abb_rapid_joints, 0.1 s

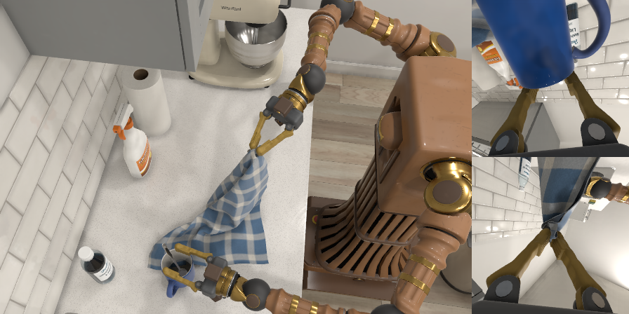R joints 112 8 90 91 58 29 -123, 506 208 303, 49 83 -26, -86 51 1, 2. L joints 57 67 119 82 -151 4 49, 670 441 118, 97 -25 -2, 25 97 0, 46. Torso joints 360. Camera 487 723 1118, 7 -51 -86, -99 -14 0
T_ROB_R: MoveAbsJ [112.4,8.5,89.5,91.4,57.7,29.3,-123.3], vmax, fine, tool0;
T_ROB_R: g_MoveTo 2.1;
T_ROB_L: MoveAbsJ [57.5,67.1,119.4,81.7,-151.3,3.9,49.2], vmax, fine, tool0;
T_ROB_L: g_MoveTo 46.2;
Set_torso [360.3];

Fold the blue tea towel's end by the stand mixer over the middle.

T_ROB_R: MoveAbsJ [109.8,4.9,94.0,84.8,52.4,24.9,-123.9], vmax, fine, tool0;
T_ROB_R: g_MoveTo 4.6;
T_ROB_L: MoveAbsJ [56.8,66.6,118.4,80.3,-145.5,6.4,43.0], vmax, fine, tool0;
